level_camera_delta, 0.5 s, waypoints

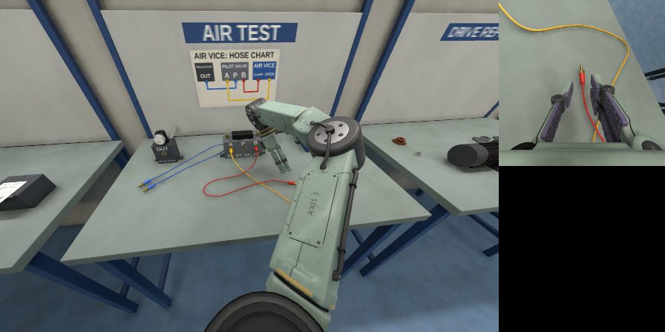R 146 434 518, 48 80 -36, -28 -25 -93, 30. Base. Head 11 40. Camera 512, 0 64 77, 100 0 0

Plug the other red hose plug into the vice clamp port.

R521553477500489501500 B500500500 E501500
